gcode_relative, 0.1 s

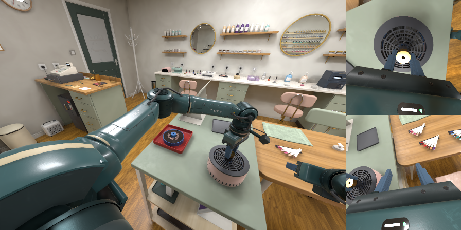R 557 -134 175, 76 14 -63, 18 -98 -1, 62. L 538 81 122, 0 -1 -100, -95 31 0, 34. Base. Head 39 30. Camera 99 56 529, 67 54 -51, 63 -78 0

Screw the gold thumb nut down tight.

T2 G91 G1 X0.0 Y0.0 Z0.0 A0.0 B0.0 C-3.7 S0.2
